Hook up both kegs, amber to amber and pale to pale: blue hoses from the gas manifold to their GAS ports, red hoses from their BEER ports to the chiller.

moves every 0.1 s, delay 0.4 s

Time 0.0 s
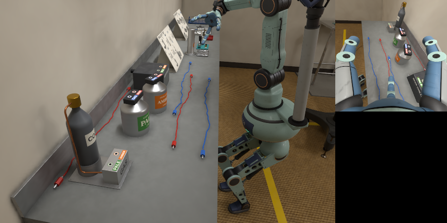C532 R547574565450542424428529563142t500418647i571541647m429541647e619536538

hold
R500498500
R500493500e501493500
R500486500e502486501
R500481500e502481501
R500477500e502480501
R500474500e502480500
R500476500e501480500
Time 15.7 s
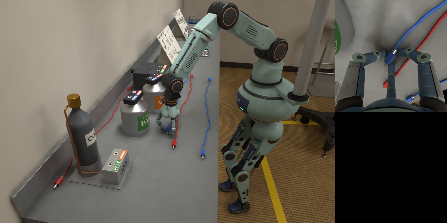C532 R498671482493600501598507484034t500477647i523513646m479513646e554545507

Rt500507497i493496497m507495496
Rt500512495i489494495m513492494
R500501499t500512495i488493494m514491493
R499498496
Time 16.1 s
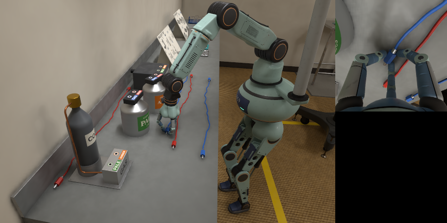C532 R498671482493600501598507484028t500479647i520511647m480512647e554545507

R497495491500500501500
R495493484500500502500t500508497i497495499m502496499
R493493478500501503500i501496500m498496501
R490493470499501505500i501495500
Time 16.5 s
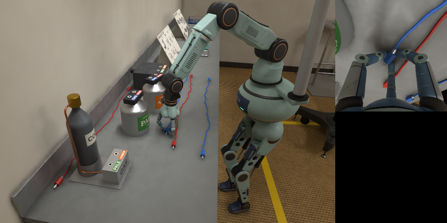C532 R498671482493600501598507484024t500481646i518511646m483511646e554545507

R489494463499501508500t500509496m498495500
R488496458498502510500
R488498456498503512500
R489500455498503513500i501494499m499494499
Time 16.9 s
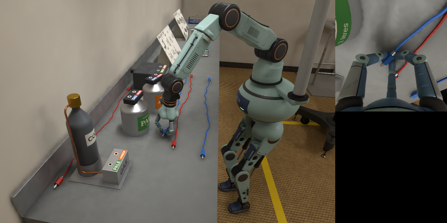C532 R495668474490599501598510483018t500482646i514510644m488510644e555546504

R490500456498502512500t500511495i500493498m500493498
R491501456498502512500t500512494i498492498m501492498
R491501456498502511500t500513493i497491497m502492497
R491502455498502509500t500512494m501492498
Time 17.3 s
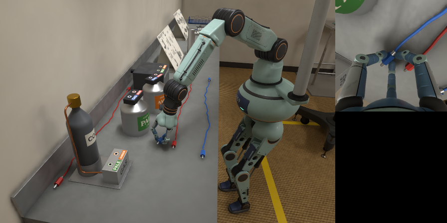C532 R488667453472596499594527479018t500482646i514510644m487510645e559551493

R491502457499502507500t500512495i492494496m508493496
R492503461499501505500
R493503467
R495504476
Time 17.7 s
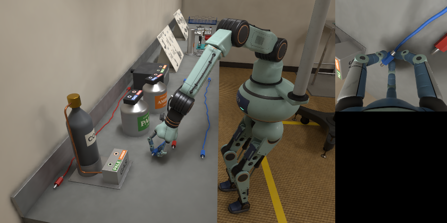C532 R484667436459591498589539476017t500482646i514509644m488509644e561557485

R496504484t500508497i496496498m503495498
R498503490
R499503494
R500502497500500501500
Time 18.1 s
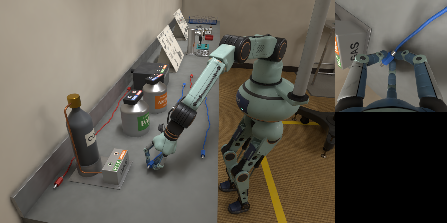C532 R481668420454589498586544474017t500482646i513510644m489510644e563571477

hold
hold
hold
Rt500507497i497497498m502496498
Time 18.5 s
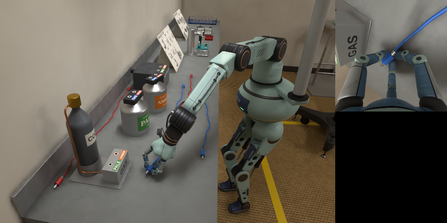C532 R480670416454589498586544474017t500481647i513510644m489510644e564579475

R499501500t500502499i499499499m501499499
Rt500499500i501501500m499500500
Rt500497500i503501500m497501500
Rt500495500i505502500m495502500
Rt500485499i514507501m485507501
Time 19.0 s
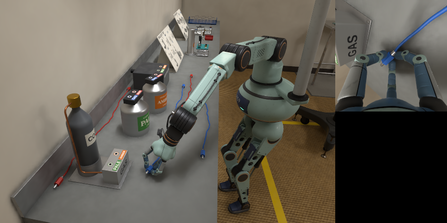C532 R480669416453588498586544474018t500481647i514510644m488510644e564579475

Rt500488500i512506502m486506502
Ri509504502
Rt500499500i507503502
Ri507504503
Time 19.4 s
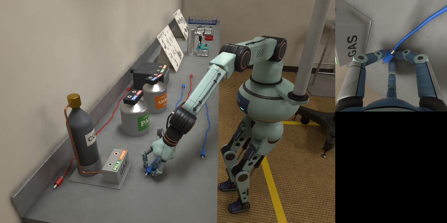C532 R480670416453588498586544474030t500475647i519512644m483512645e564579475

Ri508504503
R500501501i509505503m499500500
R500500501i509505503
R500499500i509506502
R500499500i508506502
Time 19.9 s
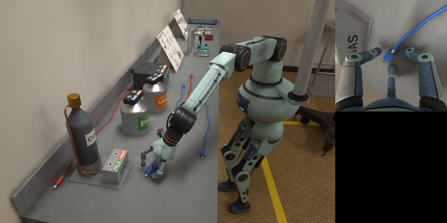C532 R480669416453588498586544474046t500467647i524514645m473517646e564579474

R500496500
R500492501
R501483502i501502500
R503475503i496498499
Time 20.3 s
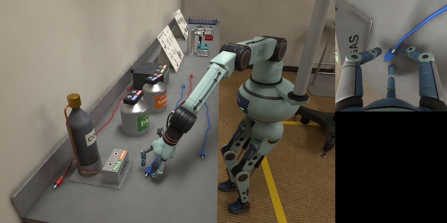C532 R480669416453588498586544474049t500467647i528515647m472517646e564578475

R505470504i495497499
R507470506
R508474506
R507482505
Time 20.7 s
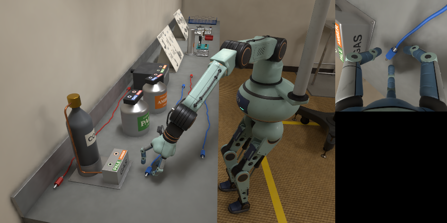C532 R480665416453588498586545474054t500467647i534520648m472517646e564575475

R504491503
hold
hold
Rt500499500m499500500
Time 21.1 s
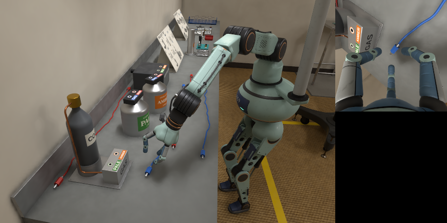C532 R484651419453588497586545474050t500467647i529517647m472517646e567559478

Rt500493502i505503501m493503502
Rt500477504i519511503m480511504
Rt500463502i533519502m467519502
Rt500459498i536520498m464521498
Ri526515496
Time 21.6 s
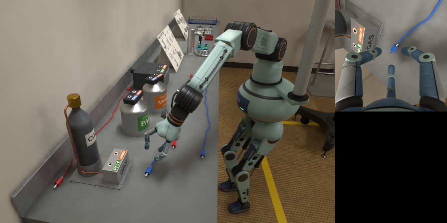C532 R484650419453588498586544474051t500467647i529517647m471517646e567559478

Rt500485496
hold
Rt500498499
hold
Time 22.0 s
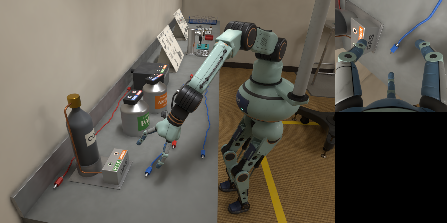C532 R484650419453588498586544474129t500426649i562536649m437536649e567559478

R500499501t500506501i495497500m505497500
R501496502t500514501i490494500m510494500
R501493503i490494500m510494500
R501491505t500510500i490494500m509495500
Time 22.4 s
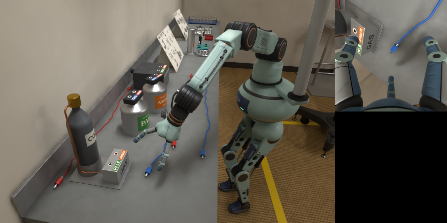C532 R484650419453588498586544474142t500417646i571541647m430541647e567559478

R502490507500501499500t500506500i490494500m509495500
R505490516500503499500t500505500i490494500m509495500
R509493525500505500500t500505500i490494500m509495500
R511494532499506501500t500506500i490494500m509495500
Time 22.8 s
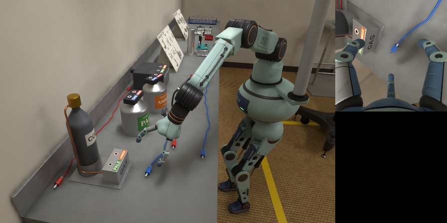C532 R485648420453588498586545474124t500430647i561535647m440535647e567557479

R513495536499507502500t500507500i490494500m509494500
R514497540499508502500t500508499i490494499m510494499
R515498543499509503500t500508499i490494495m510494498
R516499545498510504500t500509499i490494491m510494493
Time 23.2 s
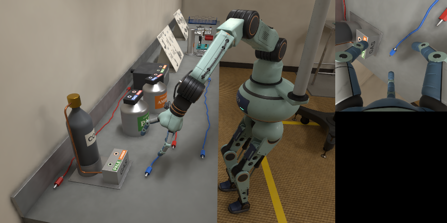C532 R487644429453588499584544469103t500437647i549528647m450529647e568549482

R517499546498510505500t500509500i488493487m510494490
R517499547497510506500t500510498i490494490m511494488
R517499547497511507500t500512493i490495494m510495492
R517499548497511507500t500512489i491495498m510495495
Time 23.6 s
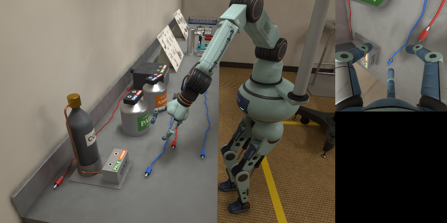C532 R493643447449586503578547458078t500446646i537521644m461522646e572536490

R516499548496511506500t500512488i495497499m509495498
R517500550496512506500t500511492i496497500m505497499
R517500551496513505500t500508496i497498500m504497500
R516499551496513504500t500506499
